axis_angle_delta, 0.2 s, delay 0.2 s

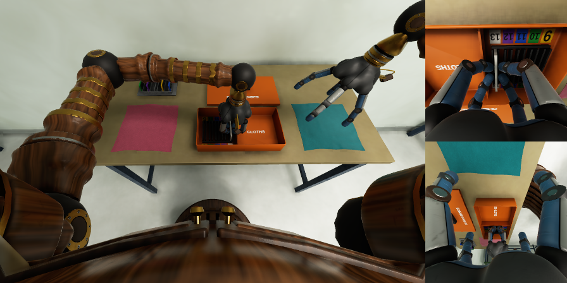R 520 -417 1060, 0 22 -97, -71 68 16, 195, tips 0 -110 179, 109 0 179, 0 109 179, -109 0 179. L 512 -86 906, 1 3 -100, -70 71 1, 23, tips 0 21 179, 20 -1 178, 0 -21 178, -21 0 179. Base. Head 0 61. Camera 101 -3 1524, 48 0 -88, 0 -100 0

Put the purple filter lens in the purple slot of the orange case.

right position: 0.0 0.0 0.0; index: 0.0 0.0 0.0; middle: 0.0 0.0 0.0
left position: 0.2 0.2 1.8; gripper: 2.4; thumb: 0.0 0.2 0.0; index: 0.3 0.1 0.1; middle: 0.0 -0.1 0.0; ring: -0.2 0.0 0.0
base: 0.0 0.0 0.0
